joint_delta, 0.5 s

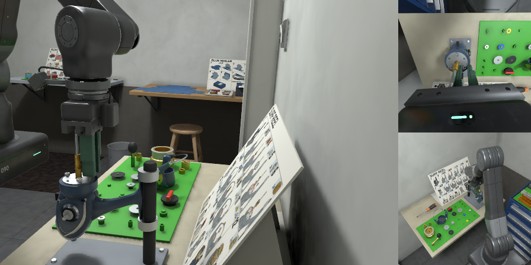R joints 23 40 87 0 52 151, 491 -255 163, 0 0 -100, -9 100 0, 13. Torso joints 471. Base. Camera 747 -768 373, -13 96 -25, 99 15 5

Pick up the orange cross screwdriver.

R492425462500615426500 B500500500
